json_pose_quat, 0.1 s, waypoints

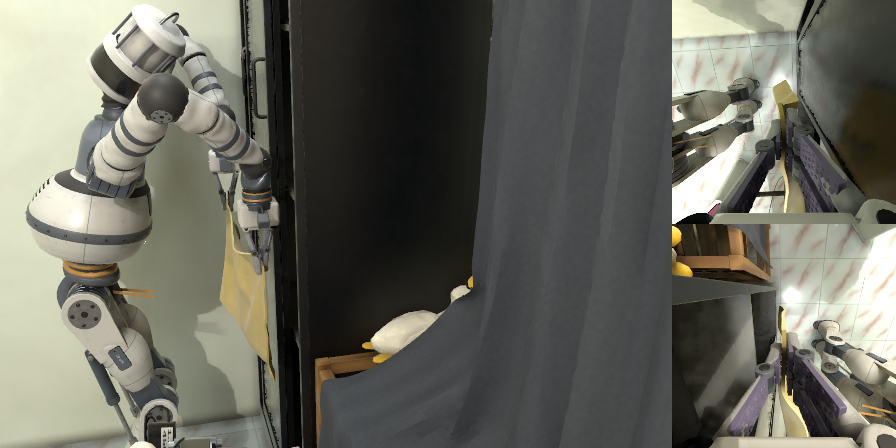R 311 -289 842, 1 4 -100, -100 0 -1, 3. L 283 122 869, 0 -1 -100, 100 -5 0, 3. Camera 113 -1760 1406, 23 92 -31, 97 -25 -1
{"right": {"position": [0.311, -0.289, 0.842], "rotation": [0.019, -0.707, 0.707, 0.010], "gripper": 0.003}, "left": {"position": [0.283, 0.122, 0.869], "rotation": [0.003, 0.726, 0.688, -0.005], "gripper": 0.003}}

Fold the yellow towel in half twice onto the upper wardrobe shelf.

{"right": {"position": [0.312, -0.282, 0.865], "rotation": [0.025, -0.709, 0.705, 0.003], "gripper": 0.000}, "left": {"position": [0.282, 0.112, 0.878], "rotation": [0.004, 0.725, 0.689, -0.004], "gripper": 0.000}}
